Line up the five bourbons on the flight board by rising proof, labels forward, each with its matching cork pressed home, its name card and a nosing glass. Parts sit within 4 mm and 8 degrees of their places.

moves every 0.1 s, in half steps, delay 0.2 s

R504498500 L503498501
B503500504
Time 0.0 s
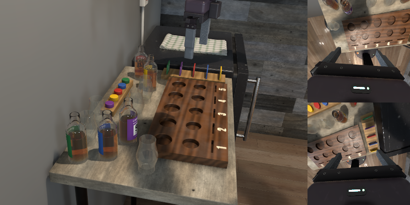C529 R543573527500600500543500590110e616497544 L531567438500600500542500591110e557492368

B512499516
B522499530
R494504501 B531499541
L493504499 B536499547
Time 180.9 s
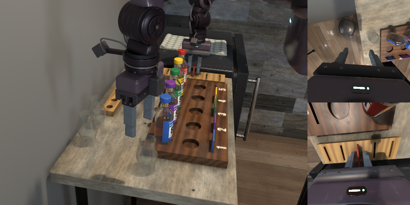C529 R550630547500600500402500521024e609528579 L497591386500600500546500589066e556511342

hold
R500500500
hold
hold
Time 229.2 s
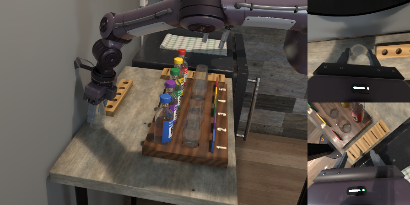C529 R565600546477595479433500575072e652538576 L463630455480598507537501593056e528532404

L504456498
L504446498
L505442497
L504436498e504464500
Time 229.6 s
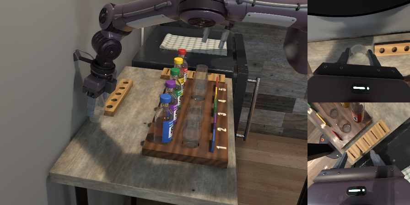C529 R565600546477595479433500575072e652538576 L463621455480598507537501593056e528527402

L504430498e505460502
L503420496e507460501
L503414496e509458500
L505414497
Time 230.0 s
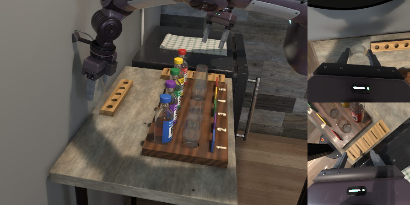C529 R565600546477595479433500575072e652538576 L463606456480598507537501593056e529517400

L509418500500502500500
L521432501500504500500
L532448502500504500500
L547466506500508500500
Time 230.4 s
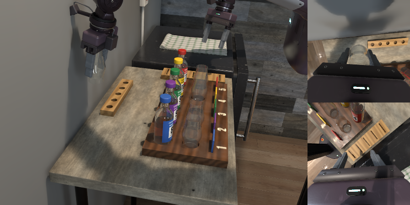C529 R565600546477595479433500575072e652538576 L466587456480598508539501592056e531509398

L563482505500510500500e508480476
L576492510500512500500e507482472
L584496512500512500500e505488473
L588498515502514499500e505492478
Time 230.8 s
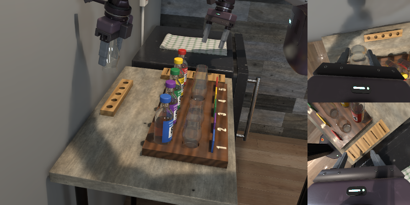C529 R565600546477595479433500575072e652538576 L478584458480598509545501589056e533504391

L588500513501514497500
L588498513499514498500
L589496514500514500500
L589496514500514500500e505492496
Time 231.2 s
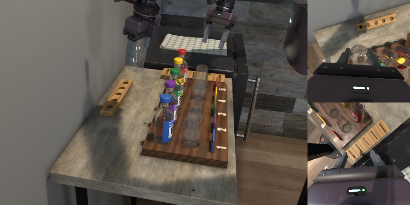C529 R565600546477595479433500575072e652538576 L497584462482598511554501584056e535502386

L590496512500514500500e504490500
L593498513499514498500e503492505
L592498515501514497500e503494510
L590500516502514499500e501494515
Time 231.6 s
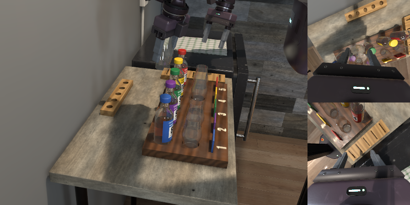C529 R565600546477595479433500575072e652538576 L517583466483598512563501577056e536500385

L585502514500512500500e499496521
L575510512500512500500e498500523
L563520510499510498500e496504524
L546532507499508498500
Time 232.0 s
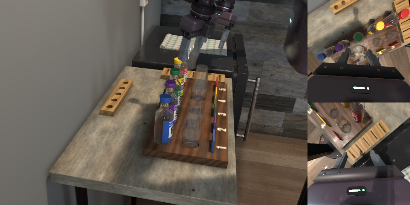C529 R565600546477595479433500575072e652538576 L537585470484598514571501570056e536499389

L529546504
L516558501502502499500
L508562498
L505562496
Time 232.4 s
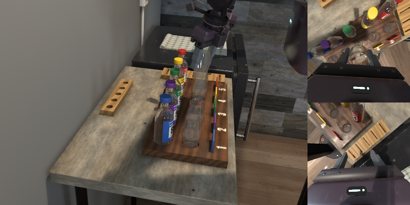C529 R565600546477595479433500575072e652538576 L542595472485598515573501568056e533504394

L501562497e489530519
L502558499
L502554499
L501546497
